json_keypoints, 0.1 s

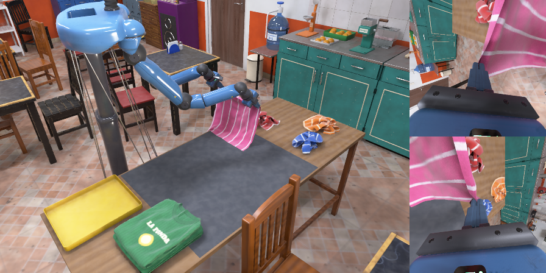R 751 -288 1075, 64 23 -73, 69 23 68, 2. L 646 15 1094, 65 21 -73, -69 -24 -68, 2. Base. Camera -120 -1742 1981, 28 78 -56, 93 -36 -3
{"right": {"points": [673.6, -314.9, 1162.9, 743.5, -290.0, 1067.9, 758.6, -285.0, 1082.8]}, "left": {"points": [567.4, -9.8, 1181.2, 638.2, 12.2, 1086.2, 653.1, 17.4, 1101.0]}, "base": [0.0, 0.0, 0.000]}

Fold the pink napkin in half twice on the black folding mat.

{"right": {"points": [672.4, -317.7, 1168.7, 741.9, -294.0, 1073.1, 757.9, -288.6, 1088.9]}, "left": {"points": [566.2, -9.3, 1186.1, 636.7, 14.7, 1091.5, 650.5, 19.5, 1105.2]}, "base": [0.0, -0.1, 0.001]}
